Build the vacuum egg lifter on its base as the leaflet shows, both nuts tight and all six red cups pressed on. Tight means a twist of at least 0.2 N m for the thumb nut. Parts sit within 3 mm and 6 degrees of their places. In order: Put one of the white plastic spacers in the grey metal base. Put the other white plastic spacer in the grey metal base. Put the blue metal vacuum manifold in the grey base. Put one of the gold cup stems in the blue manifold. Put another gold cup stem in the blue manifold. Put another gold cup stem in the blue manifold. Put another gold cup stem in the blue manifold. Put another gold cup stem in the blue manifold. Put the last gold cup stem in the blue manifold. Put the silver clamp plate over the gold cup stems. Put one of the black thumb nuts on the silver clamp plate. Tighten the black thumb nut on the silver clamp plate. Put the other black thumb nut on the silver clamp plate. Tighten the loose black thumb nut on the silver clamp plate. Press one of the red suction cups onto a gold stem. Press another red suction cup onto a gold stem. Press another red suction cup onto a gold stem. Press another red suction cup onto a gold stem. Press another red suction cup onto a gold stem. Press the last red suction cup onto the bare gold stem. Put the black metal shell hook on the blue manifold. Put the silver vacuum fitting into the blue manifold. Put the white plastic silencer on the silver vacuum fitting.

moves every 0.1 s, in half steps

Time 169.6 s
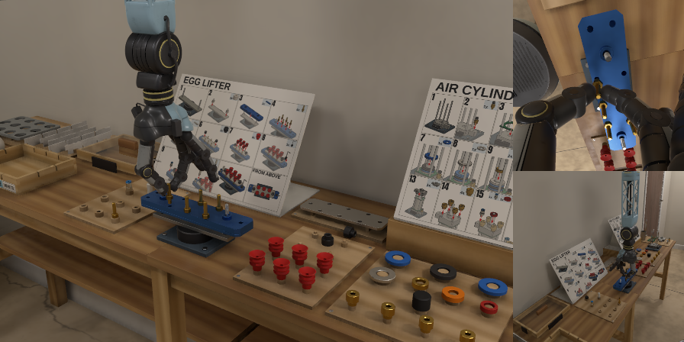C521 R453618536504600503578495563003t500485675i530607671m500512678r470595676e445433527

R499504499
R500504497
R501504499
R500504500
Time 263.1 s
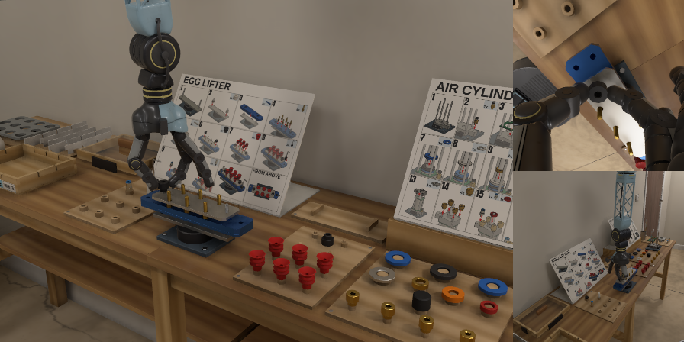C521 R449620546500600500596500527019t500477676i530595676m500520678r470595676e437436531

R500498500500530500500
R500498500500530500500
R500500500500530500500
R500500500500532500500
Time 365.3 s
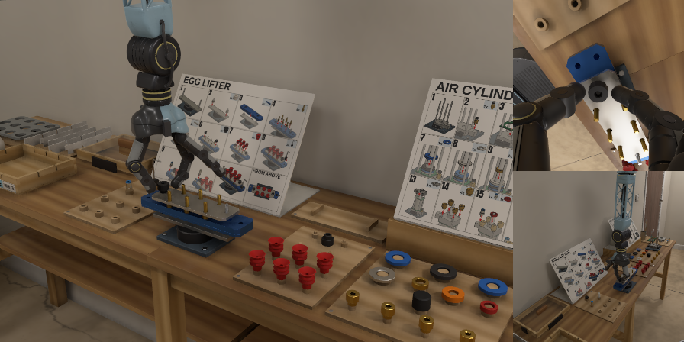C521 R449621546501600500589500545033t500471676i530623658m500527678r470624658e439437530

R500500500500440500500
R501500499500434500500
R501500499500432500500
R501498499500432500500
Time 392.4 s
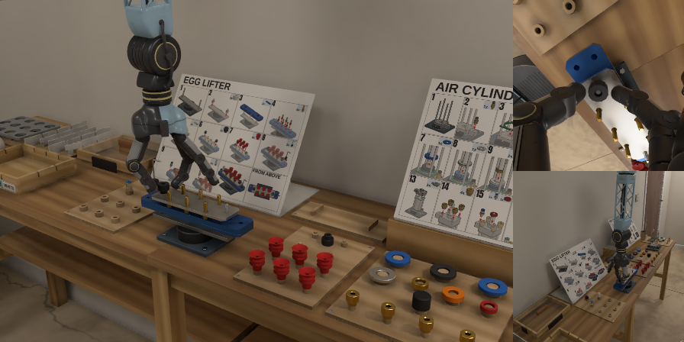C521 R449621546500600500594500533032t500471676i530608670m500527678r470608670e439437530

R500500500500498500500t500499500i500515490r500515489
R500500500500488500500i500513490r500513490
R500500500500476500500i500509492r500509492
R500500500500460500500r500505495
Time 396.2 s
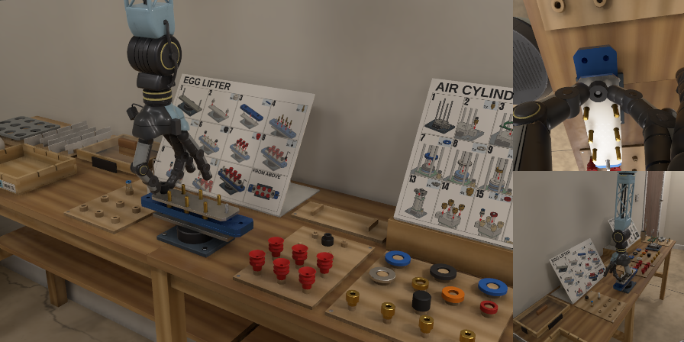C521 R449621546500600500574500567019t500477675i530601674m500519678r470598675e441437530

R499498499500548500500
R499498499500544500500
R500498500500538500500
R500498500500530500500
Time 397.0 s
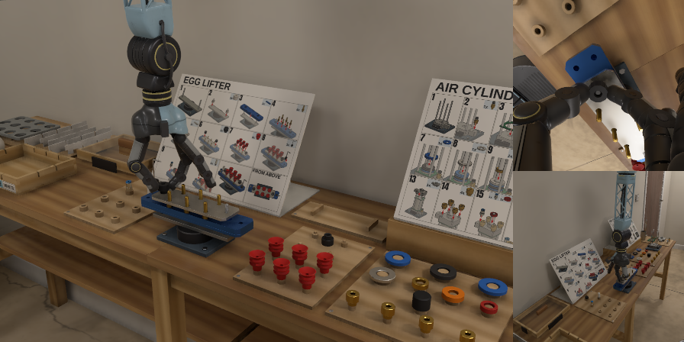C521 R449621546500600500594500533019t500477675i530600674m500519678r470598675e439437530

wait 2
Rt500505499m500491497
Rt500501500m500499500
Rt500499500m500501500
hold
Rt500499499m500500499
Rm500501499
Rt500495500i500502499m500505500r500502499
Rt500494500i500513492m500506500r500514492
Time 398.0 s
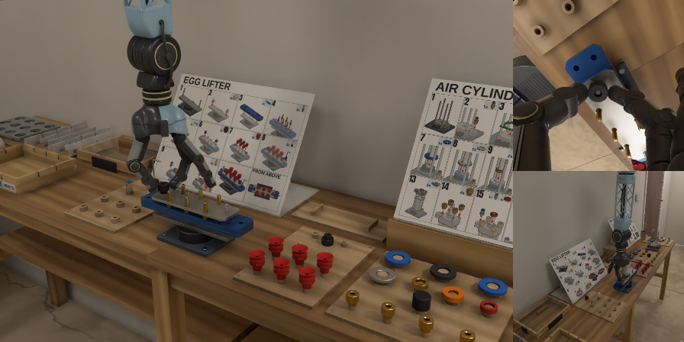C521 R449620546500600500595500533025t500474675i530601674m500523678r470599675e439437530

Rt500496500i500518488m500504500r500516490
Rt500499500i500516489r500514491
R500500500500494500500i500511491r500511491
R500500500500482500500r500510492
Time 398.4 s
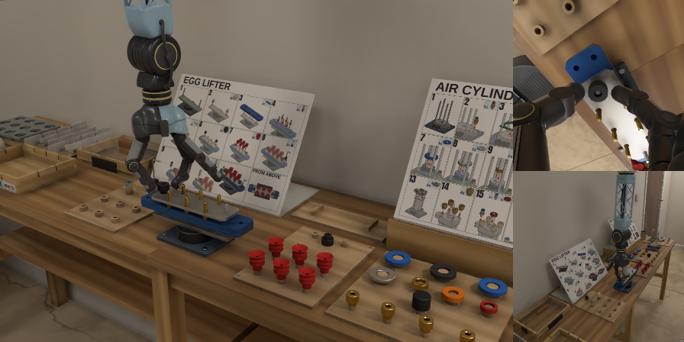C521 R449620546500600500594500534033t500471675i530619662m500527678r470618663e439437530

R500500500500466500500i500505496r500505496
R500500497500450500500i500505496r500505496
R500500497500440500500i500505496r500504496
R500500500500434500500
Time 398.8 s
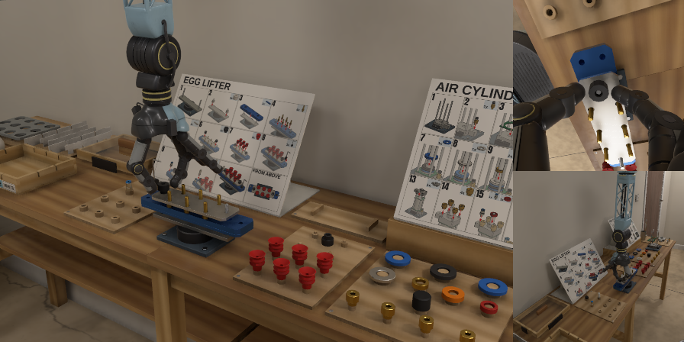C521 R449621546500600500577499564033t500471675i530623658m500527678r470622659e440437530

R500500500500432500500r500503497
R500500500500432500500r500503497
R500498500500434500500
R500498500500440500500
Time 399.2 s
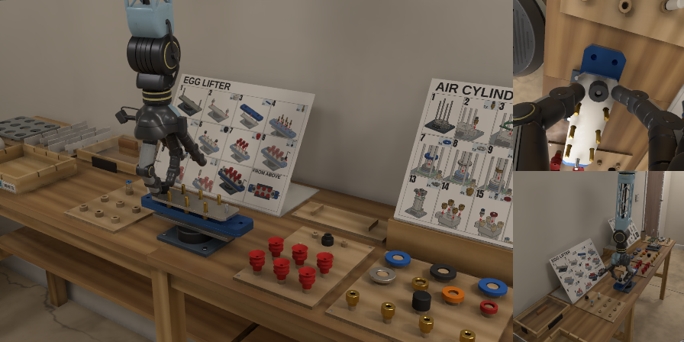C521 R449620546500600501536499593033t500471675i530625657m500527678r470621661e442437529

R500500500500450500500
R500500500500462500500r500503497
R500500500500476500500
hold
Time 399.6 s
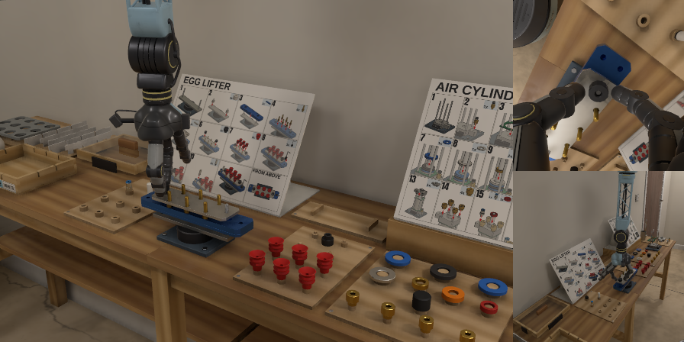C521 R448620546500600501507499600033t500471675i530625657m500527678r470620662e443437529

Rr500503497
hold
Rr500503497
Rt500502500m500497500r500506494
Rt500504500m500495500r500507494
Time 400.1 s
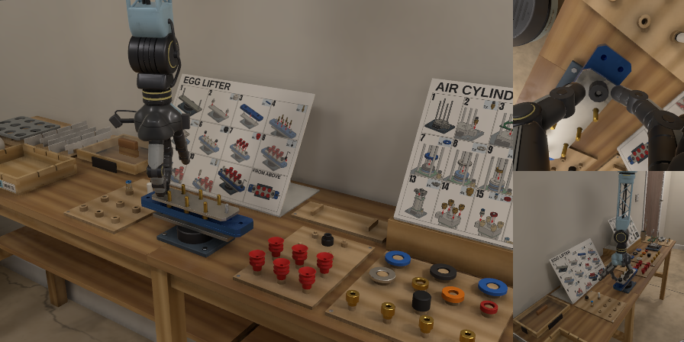C521 R448621546500600501507499600030t500472675i530625657m500525678r470618663e443437529

Rm500495500
Rt500504501m500495500
Rt500504501m500499500
Rt500504501
Rt500502499m500495498
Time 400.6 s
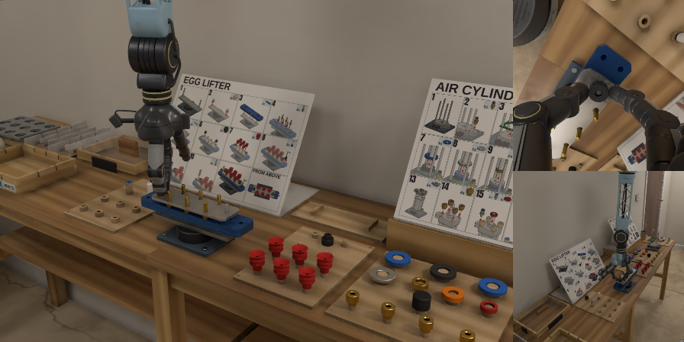C521 R448620546500600501507499600023t500476676i530625657m500523678r470624657e443437529

Rt500505498i500496504m500488496r500498502
Rt500509496i500493506m500482493r500493506
Rt500510496i500493506m500481493r500490508
R501500499500504500500t500511496i500492506r500491507
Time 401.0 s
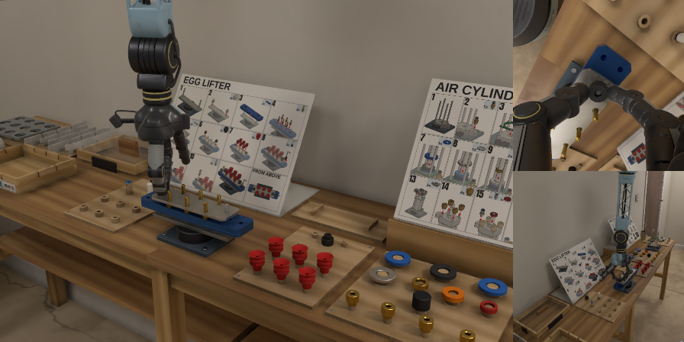C521 R448621546500600501507499600020t500477676i530618663m500521678r470616664e443437529

R501500499500512500500i500492506r500492506
R501500499500524500500i500492506r500492505
R501500499500536500500i500492505r500492505
R501500499500544500500i500492505r500493504
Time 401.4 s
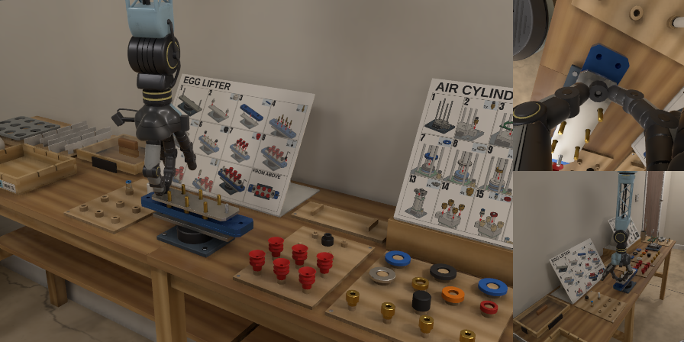C521 R449621546500600501527499596020t500477676i530608670m500521678r470607671e442437529

R501498499500548500500r500493504
R501498499500550500500i500494503r500494503
R500500497500550500500r500495503
R500500497500550500500i500495502r500495502
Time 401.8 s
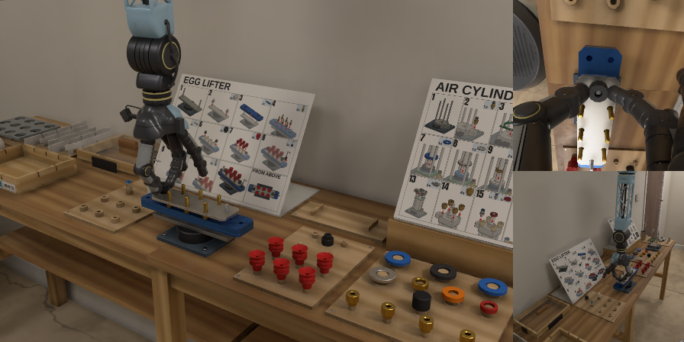C521 R449621546500600501556499583020t500477676i530601674m500521678r470600674e441437529

R501500499499550501500i500495502
R501500499499550501500i500495502
R501498499500548500500r500498501
R500498497500544500500
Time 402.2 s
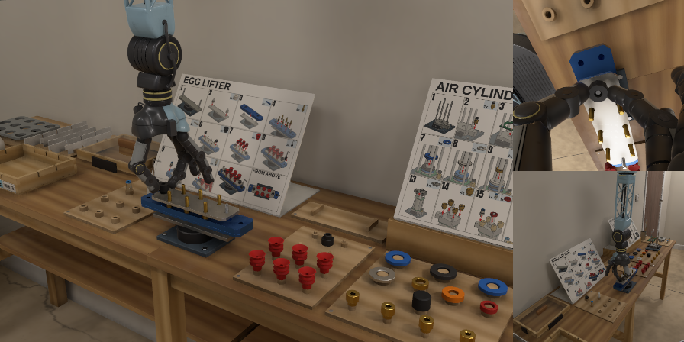C521 R449621546500600500585500553020t500477676i530595676m500521678r470596676e440437530

R500498497500538500500
R501498499500530500500
R500498500500522500500
R500498500500514500500
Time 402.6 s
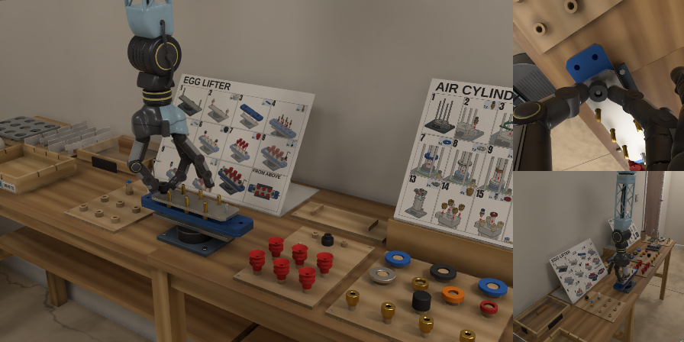C521 R449621546500600500594500535020t500477676i530595676m500520678r470595676e440437530

hold
R501498499500502500500
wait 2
Rt500506498m500491497
Rt500501500m500499500
Rt500499500m500501500
hold
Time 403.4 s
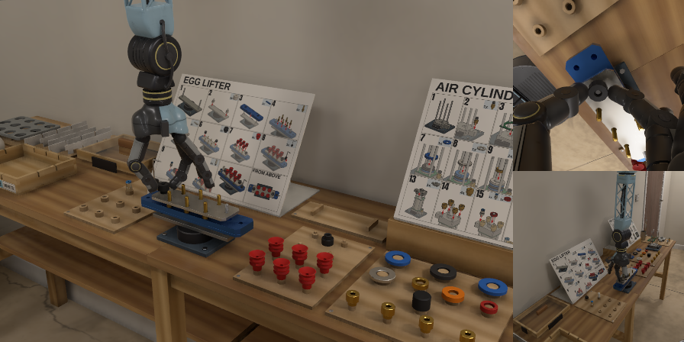C521 R449620546500600500594500533024t500475676i530595676m500522678r470595676e439437530

Rt500499500m500501500
hold
Rt500497500m500503500
Rt500496499
Rt500497499i500502499r500502499
Rt500499500i500515492m500502500r500515492
R499500499500494500500i500517491r500517491
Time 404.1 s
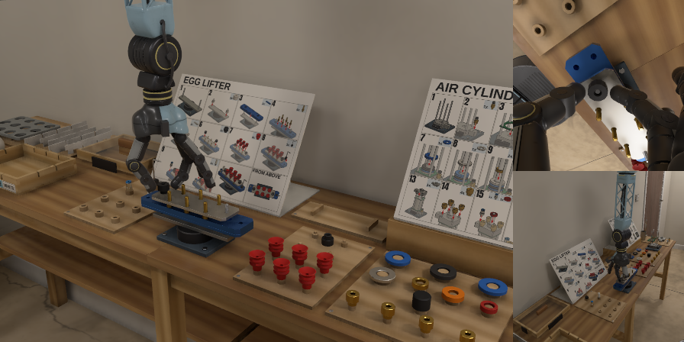C521 R449620546500600500594500533031t500471675i530600674m500525678r470599674e440437530

R499500499500482500500i500516490r500516490
R500500500500466500500i500515489m500501500r500514490
R500502500500452500500i500512491r500512490
R500502500500440500500i500508493r500509493
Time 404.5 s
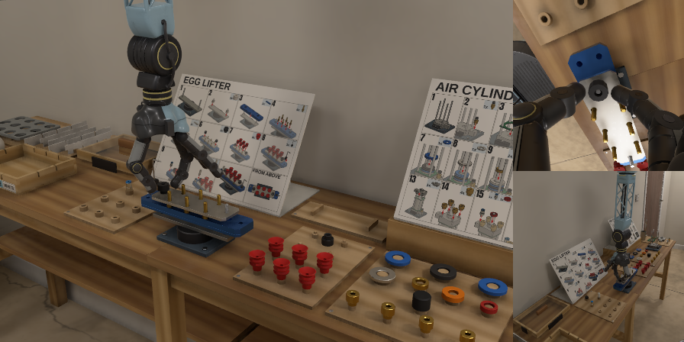C521 R449621546500600500584500554032t500471676i530621660m500527678r470620661e440437530

R500500500500434500500i500504497
R500498500500432500500
R500498500500432500500r500501499
R500500500500434500500
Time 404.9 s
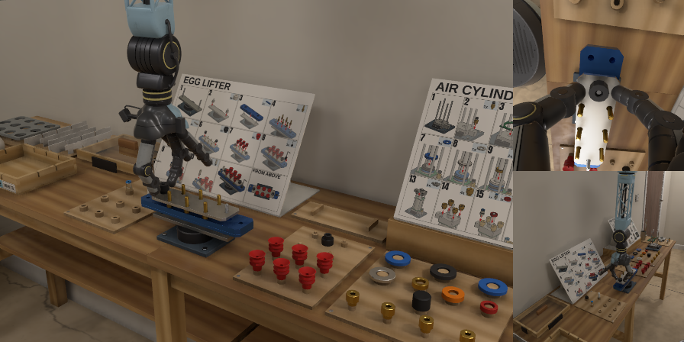C521 R449621546500600500548500588032t500471676i530625657m500527678r470624657e442437529

R500500500500440500500
R499500499500450500500
R499500499500462500500
R500500500500476500500
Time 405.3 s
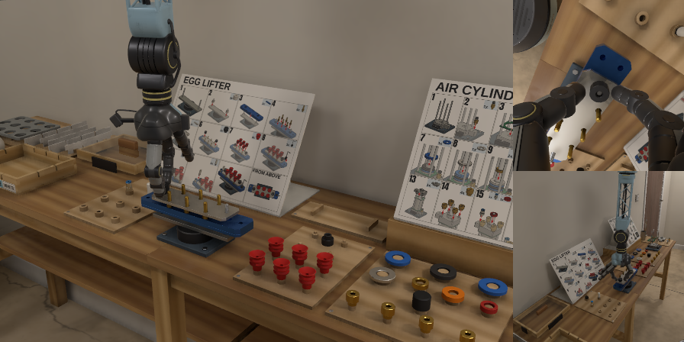C521 R448621546500600500511500599032t500471676i530625657m500527678r470625657e443437529

hold
hold
hold
Rt500504500m500496500
Rt500505500m500495500
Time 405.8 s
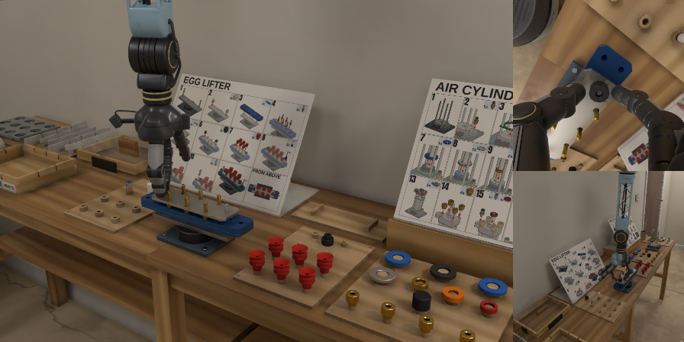C521 R448621546500600500507500600031t500472676i530625657m500526678r470625657e443437529

Rt500505500m500495500
Rt500505500m500495500
Rt500505500m500499500
Rt500505500
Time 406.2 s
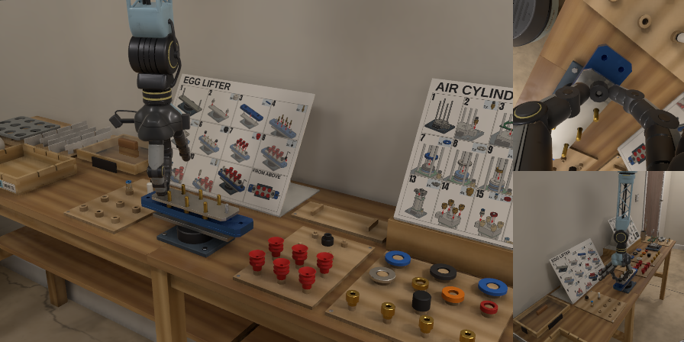C521 R448621546500600500507500600021t500478676i530625657m500522679r470625657e443437529

R500500500500504500500t500503499i500499501m500493498r500498501
R500500500500514500500t500507497i500495504m500485495r500494505
R500500500500524500500t500510495i500492507m500480492r500493506
R500498500500536500500i500493506r500492506
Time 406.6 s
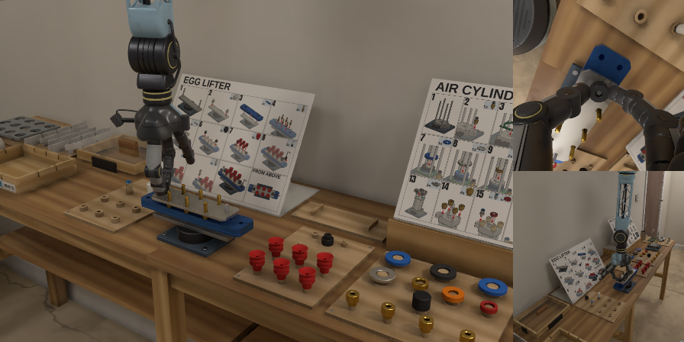C521 R448621546500600500520500598019t500479675i530619662m500520678r470619662e442437529

R500498500500544500500t500511496i500492506m500481493r500492506
R500498500500548500500i500491506r500492506
R500498500500550500500i500493505r500492505
R500498500500550500500i500492505r500492505
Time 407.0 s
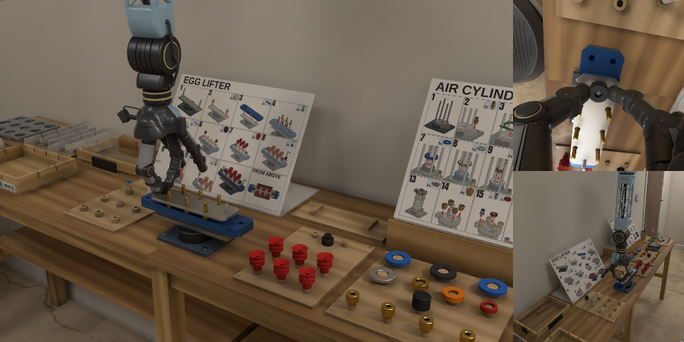C521 R448621546500600500553500585018t500478676i530610669m500520678r470608669e441437529

R500498500500550500500i500492505r500492505
R500498500500550500500t500512496r500492505
R500498500500548500500i500495503r500492504
R501498499500548500500
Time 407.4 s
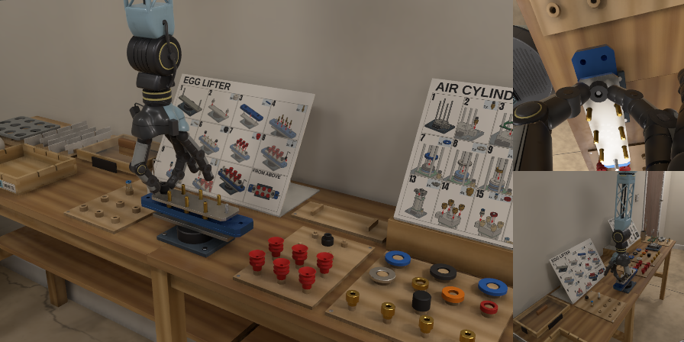C521 R448621546500600500580500560018t500478676i530602674m500520678r470599674e440437530

R501498499500544500500r500495502
R501498499500536500500
R501498499500530500500
R501498499500524500500
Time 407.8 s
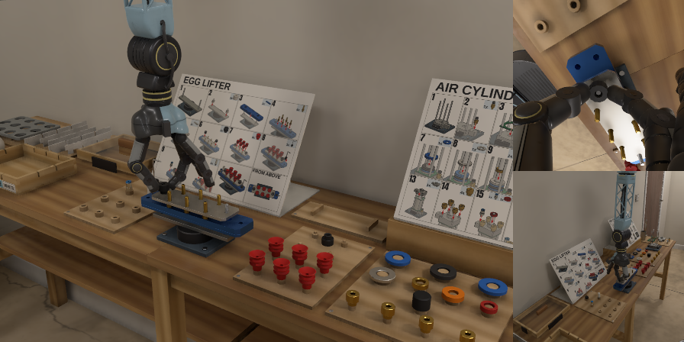C521 R449621546500600500593500538018t500478676i530600674m500520678r470596676e440437530

R501498499500516500500
hold
hold
R500500500
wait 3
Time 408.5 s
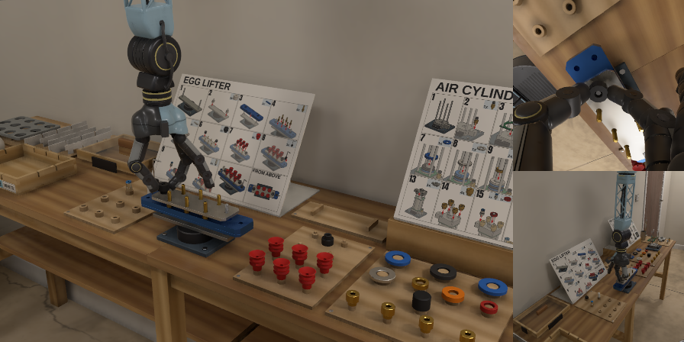C521 R449621546500600500594500533019t500478676i530600674m500520678r470595676e439437530

hold
Rt500509497m500488496
Rt500502499m500496499
Rt500499500m500501500
hold
Rt500499500m500501500
hold
Rt500497500m500503500
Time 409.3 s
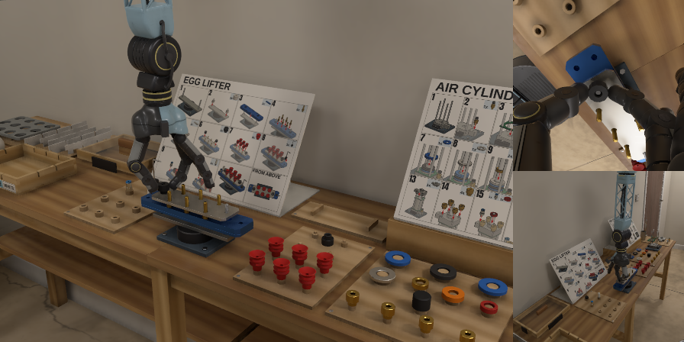C521 R449621546500600500594500533023t500476676i530600674m500522678r470595676e439437530

Rt500494500i500509495m500505500r500511494
Ri500514491r500519489
Rt500497500i500516489r500520488
R500500500500498500500i500510492r500517489
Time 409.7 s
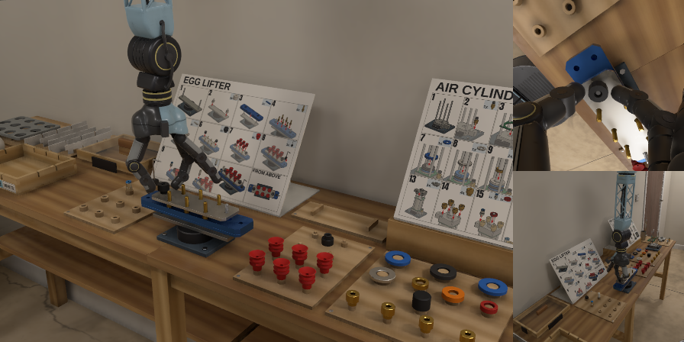C521 R449621546500600500594500533033t500471676i530614666m500527678r470615665e439437530

R500500500500490500500r500511492
R500500500500482500500i500505496r500507494
R500500500500470500500i500505495
R501498499500460500500
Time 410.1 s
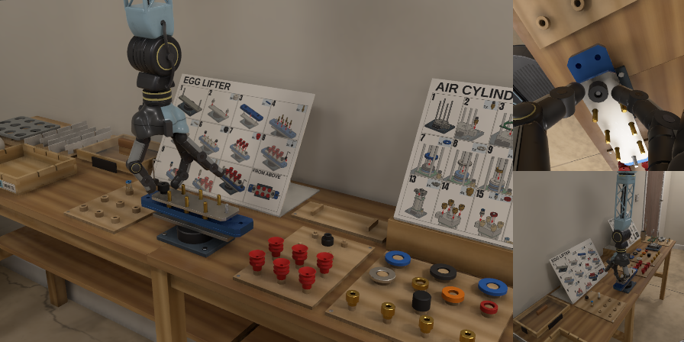C521 R449621546500600500587500549033t500471676i530618663m500527678r470621660e440437530

R501498499500454500500i500505496r500504496
R500500500500452500500
R500500500500450500500i500505496
R500500500500452500500i500505496r500503497
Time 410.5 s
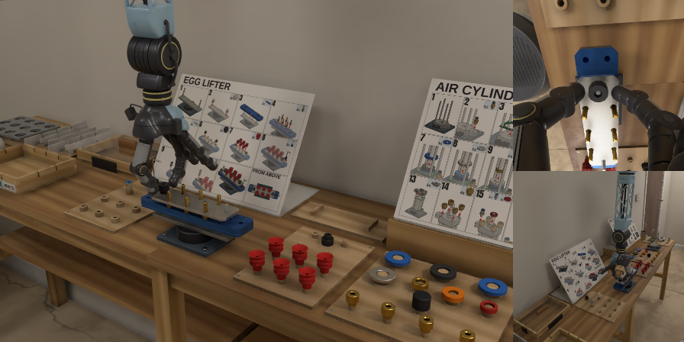C521 R449621546500600500564500577033t500471676i530621660m500527678r470621660e441437530

R501500499500456500500i500504496r500503497
R499500499500460500500i500503497
R500500500500470500500i500504497r500503497
R500500500500480500500
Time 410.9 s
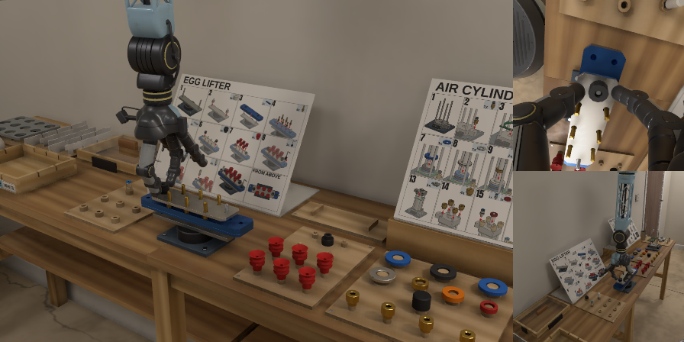C521 R449621546500600500542500591033t500471676i530623658m500527678r470620661e442437529

R500500500500490500500i500502498
Rr500503497
hold
Rr500503497
Rt500503500m500497500r500506494
Rt500506500m500494500
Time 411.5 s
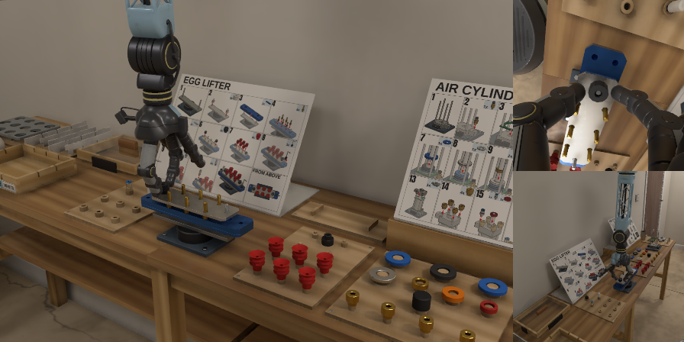C521 R449621546500600500539500592030t500472676i530624657m500525678r470618663e442437529

hold
Rt500506500m500494500
Rt500506500m500494500
Rt500501499m500498499
Rt500510496i500496503m500483493r500504497
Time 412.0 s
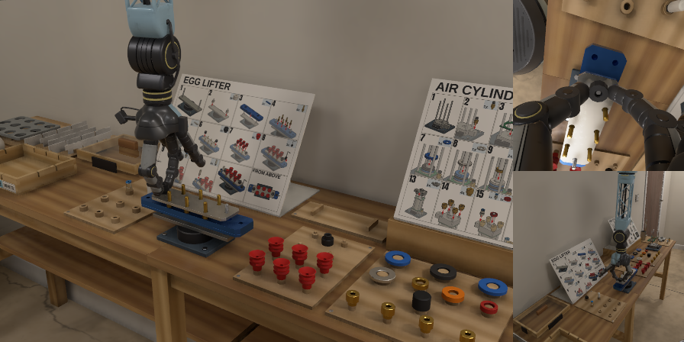C521 R449621546500600500539500592021t500477676i530624657m500521679r470619662e442437529

Rt500520491i500493506m500469485r500500499
Rt500526488i500492506m500461479r500495504
Ri500492506r500492506
Ri500492506r500492506
